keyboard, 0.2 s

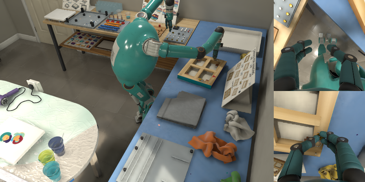R 583 1162 1678, 0 100 -1, 34 1 94, 1, tips 0 -8 144, 12 8 146, -12 11 147. L 214 975 1870, 0 100 1, 18 1 -98, 40, tips 0 29 146, 12 -28 147, -12 -28 147. Base. Camera 2027, -4 67 74, 100 7 0

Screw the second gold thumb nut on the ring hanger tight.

R> r4 q1 z14 thumb 0 -20 8 index 0 17 6 middle 0 18 6
